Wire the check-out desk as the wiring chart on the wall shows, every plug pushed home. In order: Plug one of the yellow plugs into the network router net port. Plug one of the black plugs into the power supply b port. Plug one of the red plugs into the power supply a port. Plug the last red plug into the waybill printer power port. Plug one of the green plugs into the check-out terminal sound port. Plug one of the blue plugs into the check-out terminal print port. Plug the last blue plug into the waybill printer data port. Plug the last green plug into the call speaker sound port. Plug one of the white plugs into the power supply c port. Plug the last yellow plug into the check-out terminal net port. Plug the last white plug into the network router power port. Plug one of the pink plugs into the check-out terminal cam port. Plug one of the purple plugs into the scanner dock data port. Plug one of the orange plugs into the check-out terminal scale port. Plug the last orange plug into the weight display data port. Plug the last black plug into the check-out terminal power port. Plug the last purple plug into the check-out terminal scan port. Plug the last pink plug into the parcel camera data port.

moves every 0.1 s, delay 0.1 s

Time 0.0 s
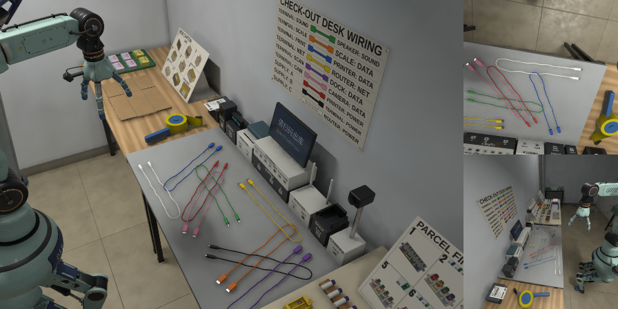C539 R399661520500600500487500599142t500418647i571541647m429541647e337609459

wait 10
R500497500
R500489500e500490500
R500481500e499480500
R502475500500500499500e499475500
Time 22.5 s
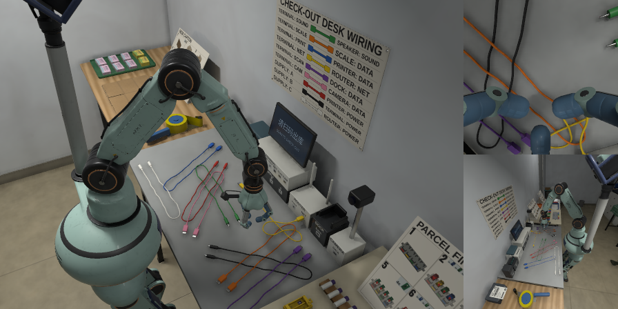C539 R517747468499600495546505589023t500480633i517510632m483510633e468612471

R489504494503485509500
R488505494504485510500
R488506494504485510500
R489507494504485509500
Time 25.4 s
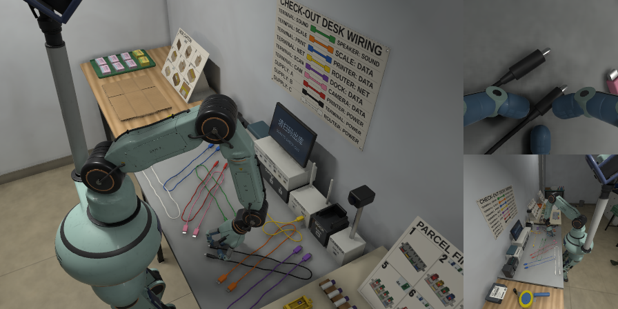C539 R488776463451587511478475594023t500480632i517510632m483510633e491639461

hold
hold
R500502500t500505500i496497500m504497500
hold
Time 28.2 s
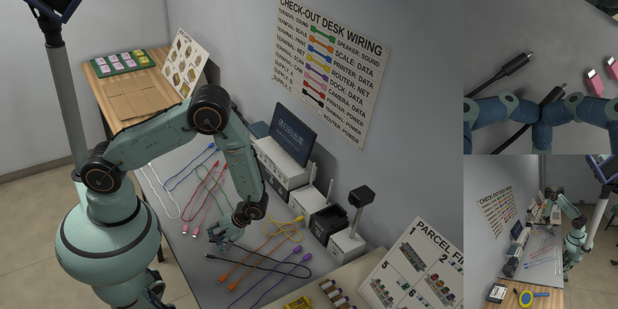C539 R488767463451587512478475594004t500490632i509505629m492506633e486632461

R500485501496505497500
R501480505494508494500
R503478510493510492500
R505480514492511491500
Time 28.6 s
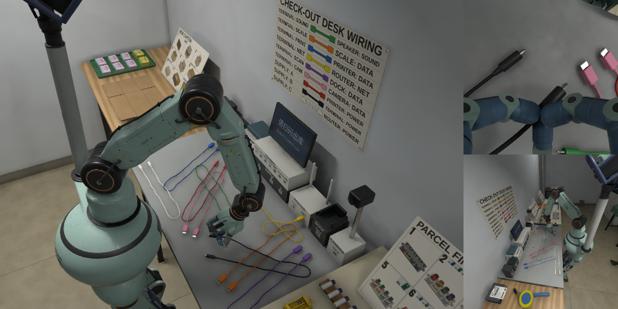C539 R489760464458590510485483597003t500490632i508505629m493506633e482625463

R506481517491512490500
R506483518492513490500
R506485518494514490500
R506488518495514490500
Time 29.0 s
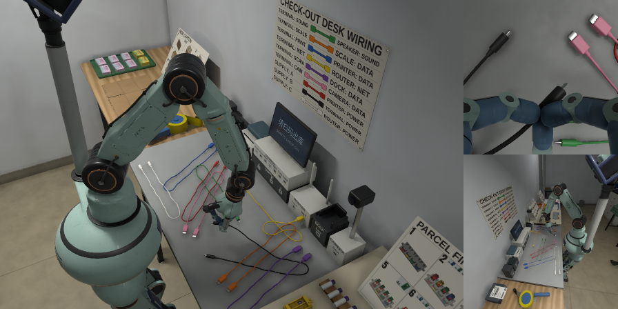C539 R492752472474596504503496600003t500490632i508505629m493506633e471614469

R507490518496515490500
R508492518497516490500
R507494518498515491500
R507495518499515491500
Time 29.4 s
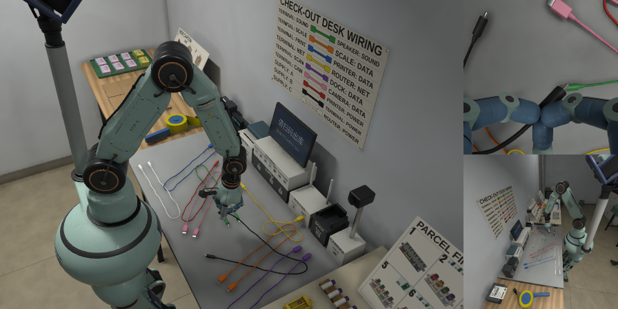C539 R496748480490599503526500597003t500490632i508505629m493506633e464609474

R506496517500516492500
R507496517501517492500
R507497517501516492500
R507498517502516492500
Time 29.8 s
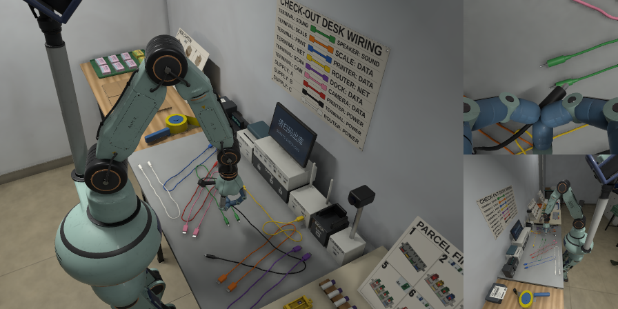C539 R499747487503600503548496587003t500490632i508505629m493506633e459606478

R507499517503517492500
R506499517504517493500
R506500516505517494500
R507500516505517494500
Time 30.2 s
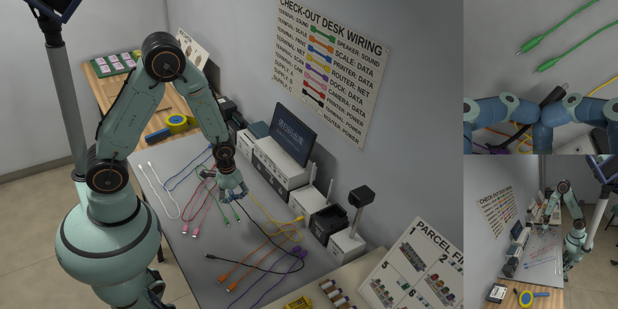C539 R503746495515599506568486572003t500490632i508505629m493506633e457605481

R506501516506516494500
R506501517507516494500
R506501517507516495500
R507502516507516496500
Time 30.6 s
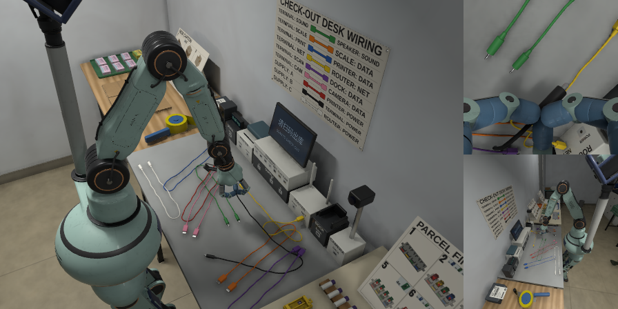C539 R506747502526596509582473550003t500490632i508505629m493506633e457606484

R507502517508516496500
R507503517509516496500
R506504517510516496500
R506506517510516497500
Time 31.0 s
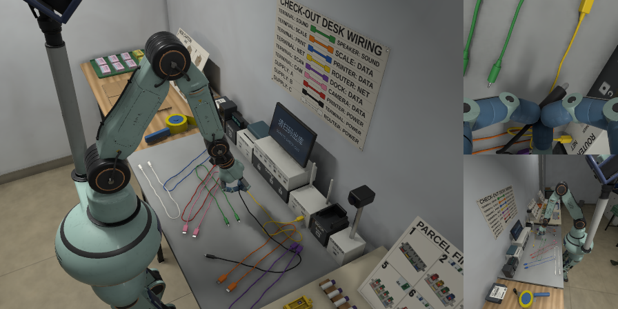C539 R509748509534593513590464525003t500490632i508505629m493506633e458608488

R506507516509515497500
R507508516509515498500
R506510516510515498500
R506511515511515498500
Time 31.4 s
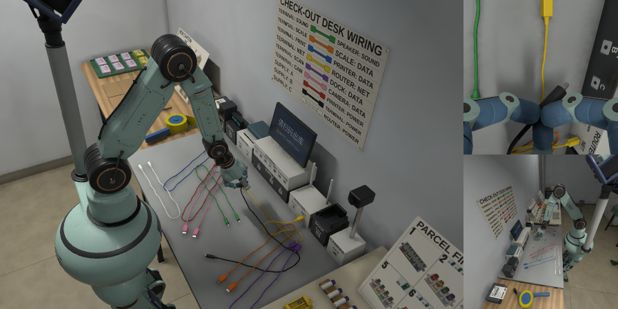C539 R512751517541590517591459498003t500491632i508505629m493506633e462612493

R506512515511515499500t500505497i498499499m507494494
R507514515510515500500i499499500m506494495
R508516515511515500500
R509517515512515499500
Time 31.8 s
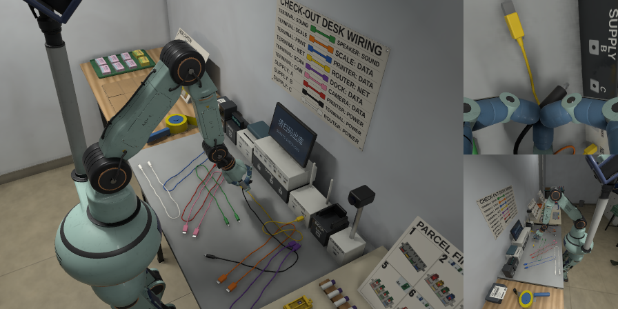C539 R515757523546586521587461470002t500491632i507504629m493507633e466618498

R510517514511514499500t500505497m507493495
R512517513510513500500
R513517511510512500500
R515515510508509499500
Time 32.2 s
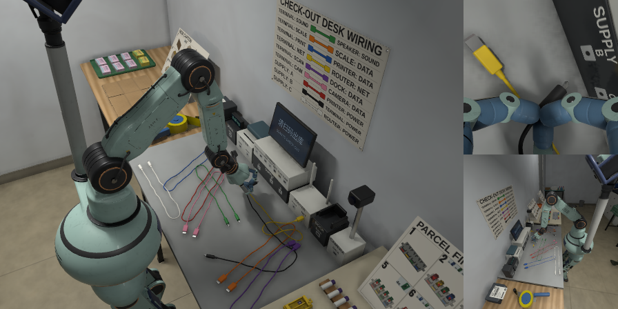C539 R520765529551582525578467447002t500491632i508504629m493506633e472627504

R516514509505506499500t500506496i498499499m508493493
R515510508t500506497m507493494
R512505507
R507502504
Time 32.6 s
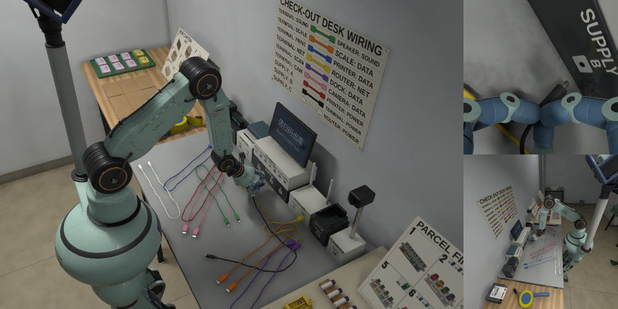C539 R527770533554580526573470439002t500491633i507504629m493507634e477634507

hold
hold
hold
R501499500500501500500
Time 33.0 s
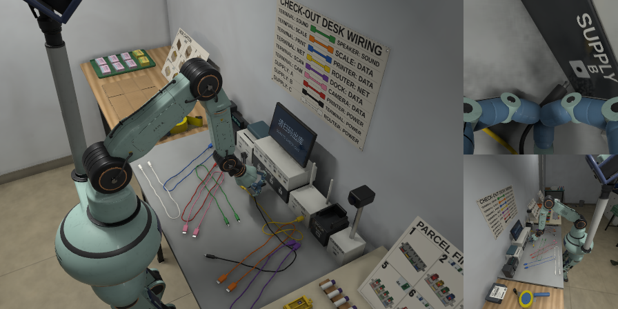C539 R528770534554580526573470439002t500491633i507504629m493507634e477635507

R502499502499502501500
R503499503499503502500
R504499504499503502500
R504499504498503502500
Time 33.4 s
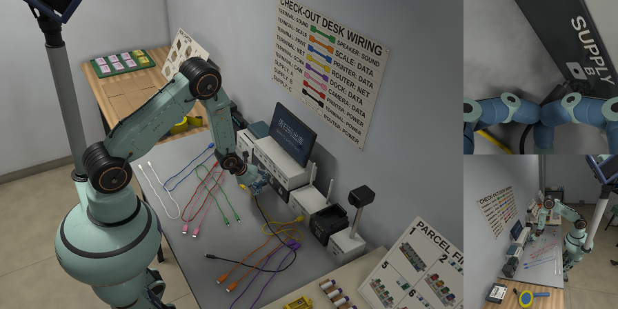C539 R529770535553582523572471437002t500491633i507504629m493507634e477635508

R504499503498503502500
R504499503499502501500
R504500503
R504500503
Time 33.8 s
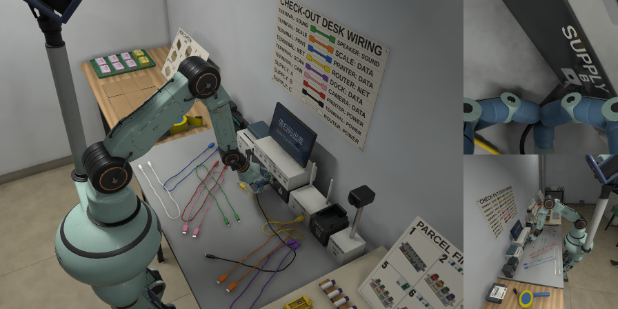C539 R531770536552583520570471435002t500491633i507504629m493507634e476634509

R504500502
R504500502
R504500502501500499500
R505499503501500498500t500504498i500501501m505494496
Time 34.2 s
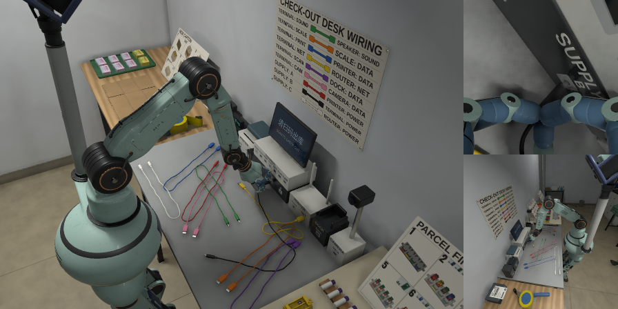C539 R533770537552583520570471435001t500491633i507504629m493507634e476635509

R506500503501500498500t500504497i499500500m506494495
R507500503501501498500t500505496m507493494
R508500504502501497500t500506496i497499498m508493493
R508499504t500507496i497499498m509492492
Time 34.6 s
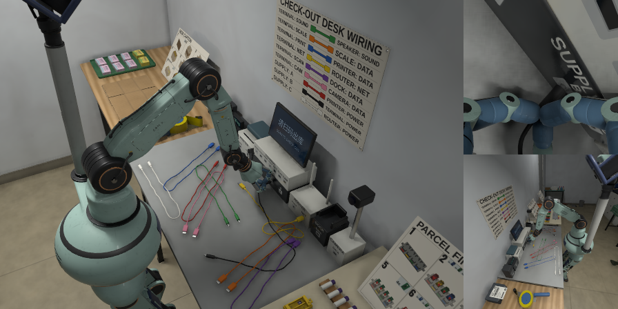C539 R534770538554582521569470434002t500491633i507504629m493506634e477636509

R509500504t500508496i496498498m510492492
R508500504t500508495i496498497m511492491
hold
hold
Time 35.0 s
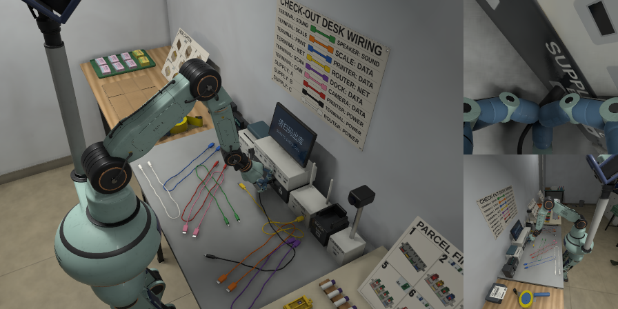C539 R535770538555581521569470434001t500491633i506503629m492506634e477637509

R503500502t500507496i497499498m510493492
R500500500t500502497i501501500m504496495
R498500499t500496500i505503503m497500498
R496500498t500494500i506504503m494501499
R494499497i506504503
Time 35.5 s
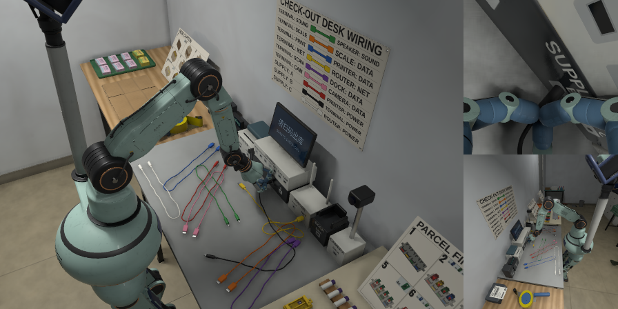C539 R535770538556580521569470434003t500490632i508504630m492506633e477636509

R493496496
R490487495500498500500
R487476496500496500500
R481467500499491501500
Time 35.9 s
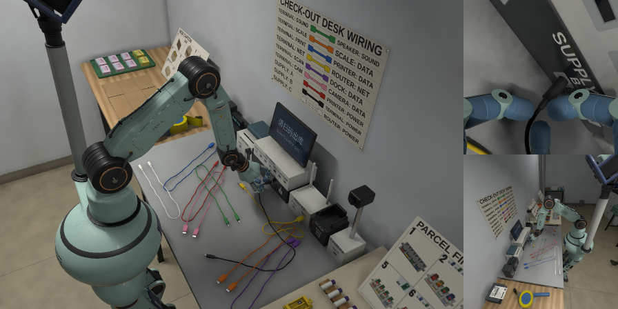C539 R531767536555580522570470435014t500485633i513508632m487507633e475633508

R477463505499486502500t500495500i504502500m496503500
R474466510499484502500
R472472513498482502500
R470481515498481502500t500499500
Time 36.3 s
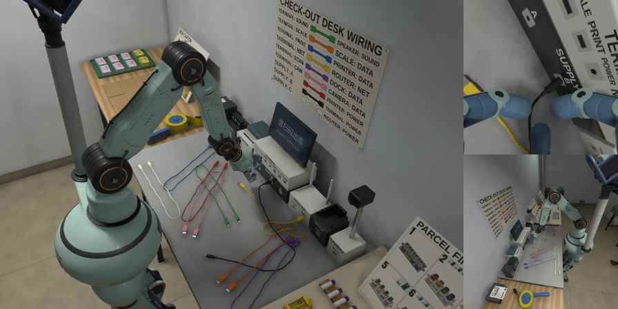C539 R521752539549581531581470449021t500481633i516509632m484509633e465619502

R469489517499481503500
R468496518499481503500
R467502517498481502500
R467508517498481502500
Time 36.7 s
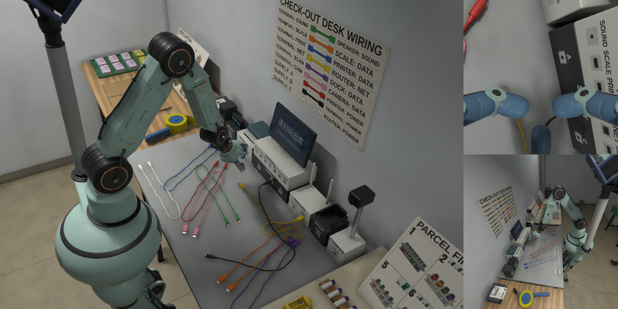C539 R507746546537584541593472475024t500480633i517510632m483510633e458613501

R468514518498482502500
R472522517498483501500
R477528515499484501500
R486529513499488501500
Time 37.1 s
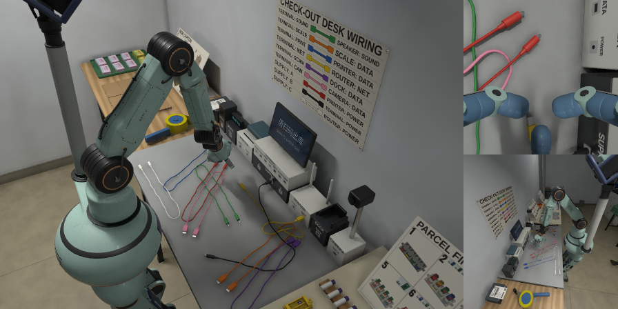C539 R493752554523586546596473501024t500480633i517510632m483510633e458616506

R494526512499492501500
R498521509500495501500
R501516506
R502508503
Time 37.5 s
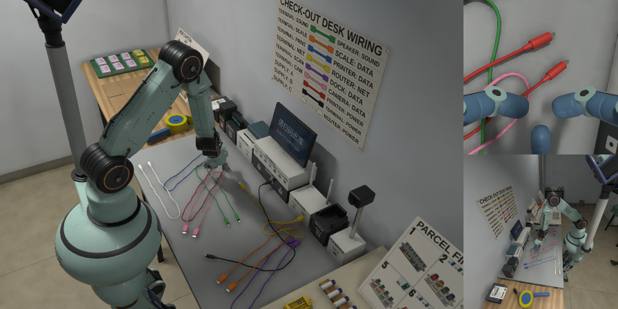C539 R489764559516587548595474515024t500480633i517510632m483510633e464625514

hold
hold
R503507510500501500500
R507513521
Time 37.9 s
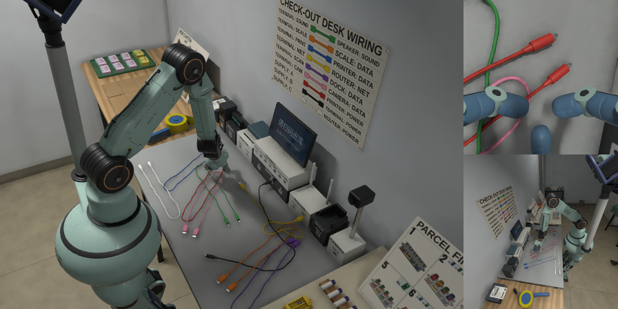C539 R490766560515586548595474515024t500480633i517510632m483510633e465627515

R507516523500501500500
R506517517
R503515509
R501512504500500500500
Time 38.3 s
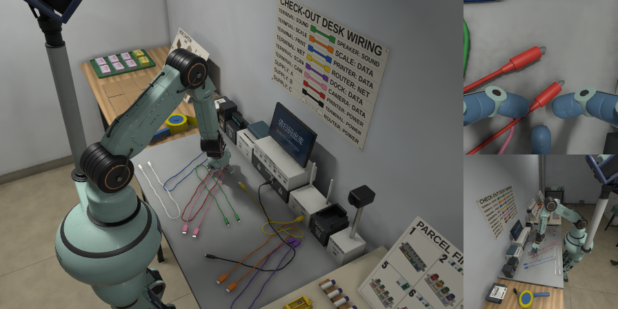C539 R492773568516587547596475514024t500480633i517510632m483510633e466634521

R501507501
hold
hold
hold
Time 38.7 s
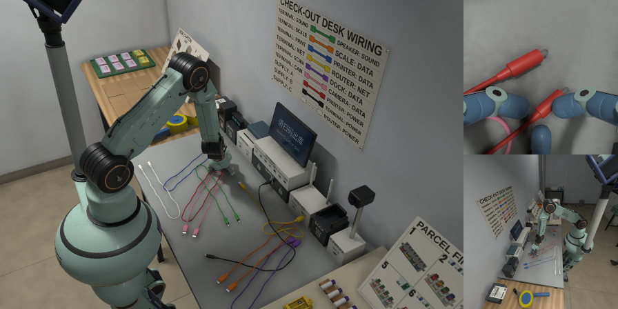C539 R493776569516587547596475514023t500480632i517510632m483510632e467637522

hold
Rt500499501m499500500
hold
hold
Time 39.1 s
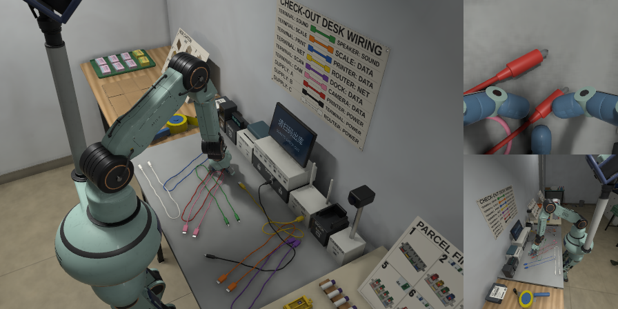C539 R493776569516587547596475514023t500480632i517510632m483510632e467637522

Rt500504501i496498500m503497500
R500503500
Rt500504500i496498500m504498500
R501503500t500504500i496498500m504498500
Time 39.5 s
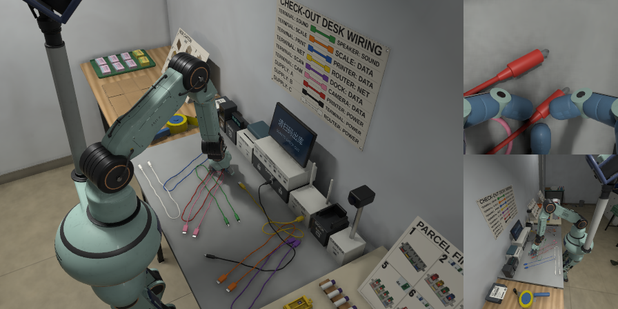C539 R492776569516587547596475514016t500484632i514508633m486508632e467637522

Rt500504500i496497500m504498500
Rt500504500m504498500
Rt500504500i496498500m504498500
Rt500499500m504498500
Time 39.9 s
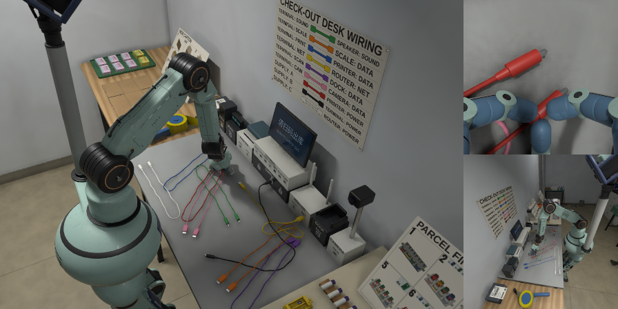C539 R493776570516586548596474514010t500488632i513507632m490506632e468638522

Ri495498500m499500500
Rt500501499i499500499m501499499
Rt500504498i495498497m504497496
Rt500507496i492497495m508495494
